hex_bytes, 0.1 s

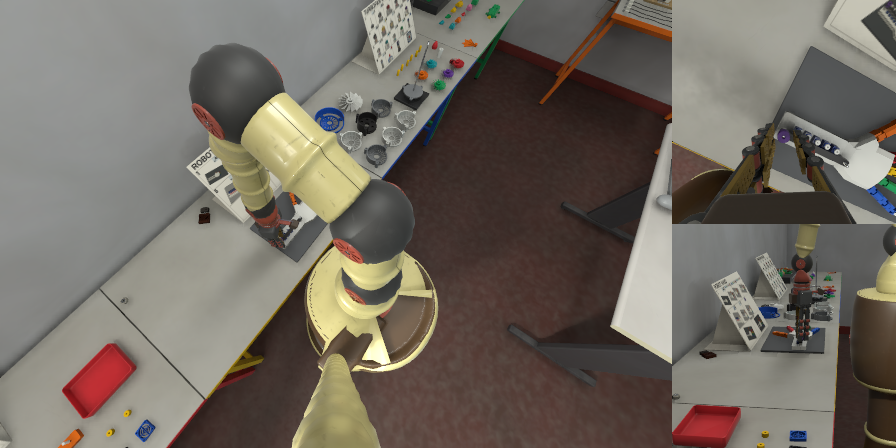R -209 900 339, -1 100 0, 10 0 99, 30. Camera 971, 0 91 41, 100 0 0

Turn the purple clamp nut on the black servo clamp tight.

800800800800800800FFF
